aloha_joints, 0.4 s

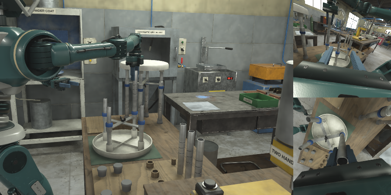R joints 94 18 -86 46 -91 96 -69, 623 -185 353, 0 0 -100, 99 12 0, 27. L joints 69 59 -101 91 12 54 -128, 458 143 292, 12 -99 0, -99 -12 0, 56. Torso joints 445. Base. Camera -476 -1082 607, 78 58 -25, 60 -80 2
[1.196, 1.035, -1.769, 1.582, 0.203, 0.938, -2.227, 0.51, 1.635, 0.318, -1.508, 0.806, -1.584, 1.676, -1.203, 0.24, 0.445, 0.000, 0.000, 0.000]

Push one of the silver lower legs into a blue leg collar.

[1.195, 1.037, -1.769, 1.584, 0.203, 0.939, -2.229, 0.51, 1.645, 0.318, -1.506, 0.810, -1.584, 1.686, -1.200, 0.00, 0.446, 0.000, 0.000, 0.000]
